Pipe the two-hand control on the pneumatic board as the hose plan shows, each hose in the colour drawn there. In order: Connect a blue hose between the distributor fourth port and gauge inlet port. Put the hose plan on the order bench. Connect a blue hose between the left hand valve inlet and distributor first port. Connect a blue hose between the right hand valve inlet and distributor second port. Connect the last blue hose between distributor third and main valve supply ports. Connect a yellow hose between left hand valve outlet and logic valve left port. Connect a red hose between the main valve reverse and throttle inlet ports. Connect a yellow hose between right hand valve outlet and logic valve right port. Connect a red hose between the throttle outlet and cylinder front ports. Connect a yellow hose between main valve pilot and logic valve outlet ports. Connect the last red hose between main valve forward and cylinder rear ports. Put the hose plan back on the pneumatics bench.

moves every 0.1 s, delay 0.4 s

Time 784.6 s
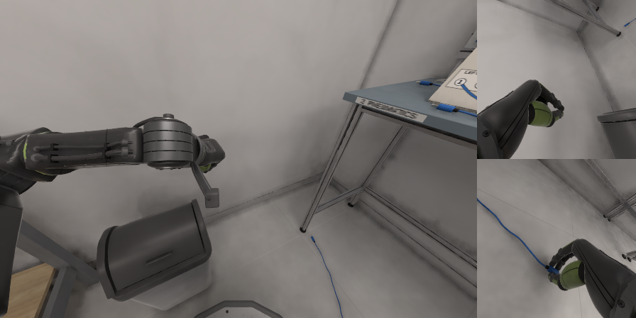C537 R614737247500600501599500512009t516533624i524557626m506557625r490543556l478541551e598621212 L479573335460583539429499429000t516458624i522450625m507455563r490457556l478458551e405540297 E500537

hold
hold
hold
hold
hold
Rt501512496
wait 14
R500498500 L500499501
R500496500e500497501 L500497501e500497500
R500493500e500494501 L499493500e500493500
R500489501e499490501 L499490500e500490500
R500486501e499487501 L499487501e500487500
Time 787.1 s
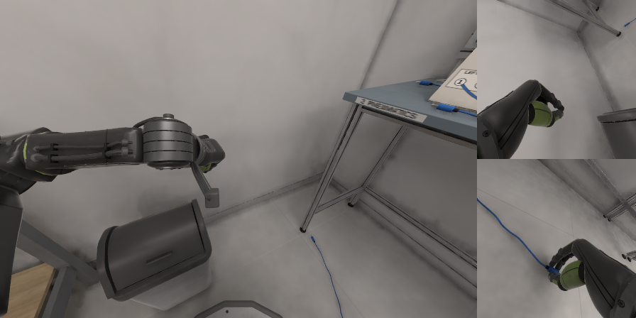C537 R614737247500600501599500512009t516533624i524557626m506557625r490543556l478541551e598621212 L479573335460583539429499429000t516458624i522450625m507455563r490457556l478458551e405540297 E500537

R500483500e499484501 L500484501e500484500
R500481500e500482501 L500481501e500481500
R500477500e501479499 L500478501e500479500
R500474500e502477498 L499475501e500476499
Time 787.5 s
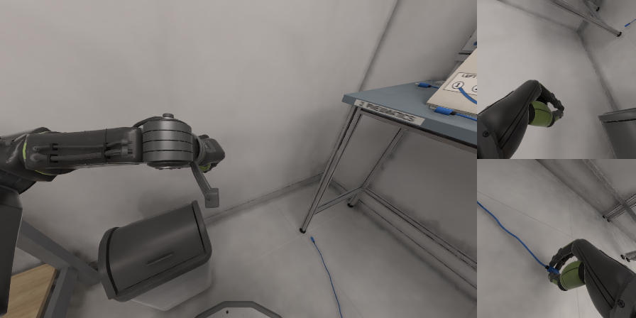C537 R614737247500600501599500512009t516533624i524557626m506557625r490543556l478541551e598621212 L479573335459583539429499429000t516458624i522450625m507455563r490457556l478458551e405540297 E500537

R500472500e504475497 L499472500e500475499
R500475500e502477499 L499476500e500477500
R500477499e500478500 L500478501e500478500
R500477500e500478500 L500478501e500478500
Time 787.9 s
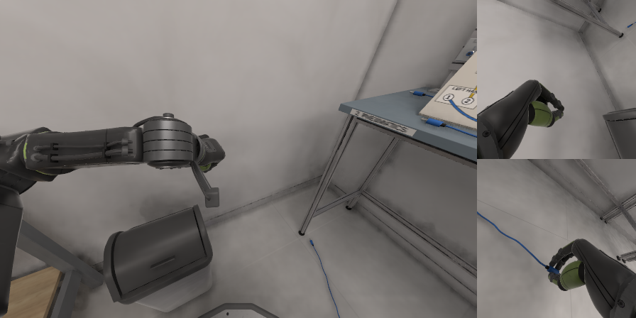C537 R614737247500600501599500512009t516533624i524557626m506557625r490543556l478541551e598621212 L479572336460583539429499429000t516458624i522450625m507455563r490457556l478458551e405540297 E500537

R500477500e500478500 L499477501e500478500
R500477500e500479500 L499478501e500478500
R500477500e500479500 L499478501e500478500
R500479500e499480501 L500480500e500479500
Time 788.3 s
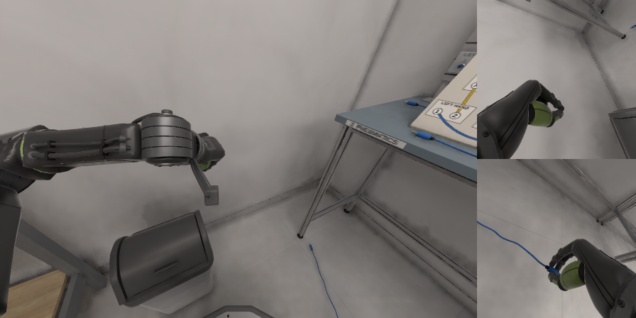C537 R614736247500600501599500512009t516533624i524557626m506557625r490543556l478541551e599620212 L479571335460583539429499429000t516458624i522450625m507455563r490457556l478458551e405539297 E500537

R500478500e499479501 L500479500e500479500
R499477501e500478500 L500478501e500478500
R500477500e500479500 L499478501e500478500
R500477500e500479500 L499478500e500479500
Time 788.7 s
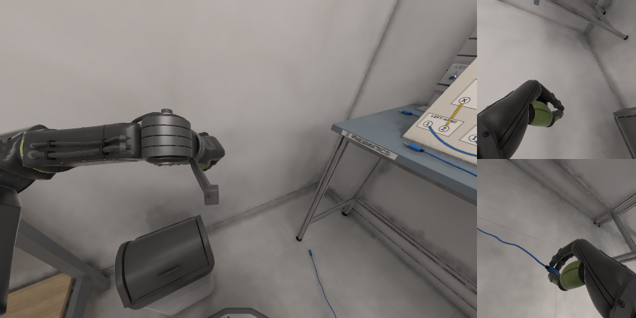C538 R614736247500600501599500512009t516533624i524557626m506557625r490543556l478541551e599620211 L479571336459583539429499429000t516458624i522450625m507455563r490457556l478458551e405539297 E500537

R500478500e499479501 L499479500e500479500
R500477500e500478501 L499477501e500477500
R500476500e500478500 L499476501e500477500
R500477500e500478500 L500477501e500478500
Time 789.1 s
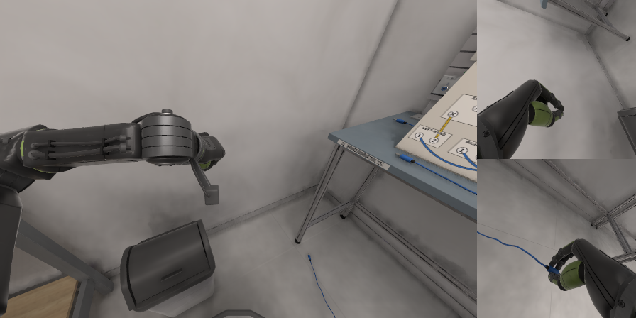C538 R614736247500600501599500512009t516533624i524557626m506557625r490543556l478541551e599619211 L479571336460583539429499429000t516458624i522450625m507455563r490457556l478458551e405538297 E500537

R500477500e500479500 L500478500e500478500
R499478501e500479501 L499479500e500478500
R500477500e500479500 L499478501e500478500
R500478500e499479500 L499479501e500479500
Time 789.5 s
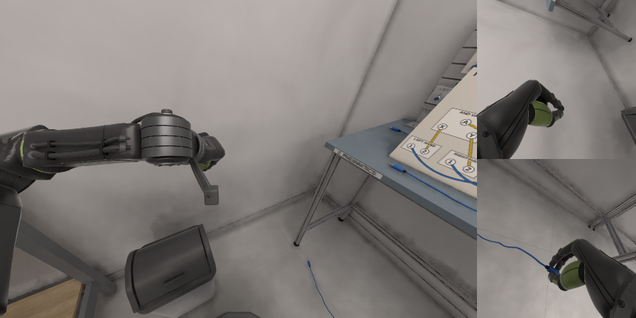C538 R614736247500600501599500512009t516533624i524557626m506557625r490543556l478541551e599620211 L479571335460583539429499429000t516458624i522450625m507455563r490457556l478458551e405539297 E500537

R500478500e500479500 L500478500e500478500
R500479501e500480501 L499479500e500479500
R500478500e500480500 L499479501e500480500
R499479500e499480501 L499480501e500480500
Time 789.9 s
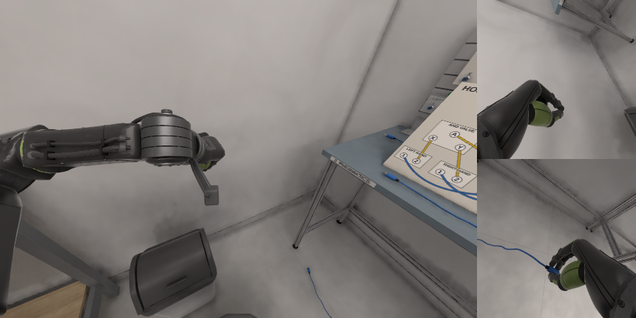C538 R614736247500600501599500512009t516533624i524557626m506557625r490543556l478541551e599620211 L479571335459583539429499429000t516458624i522450625m507455563r490457556l478458551e405539297 E500537

R499477500e500479500 L500478500e500478500
R500477500e500479500 L500478500e500478500
R501478500e500479500 L499478500e500479500
R500478500e500479500 L499478500e500479500
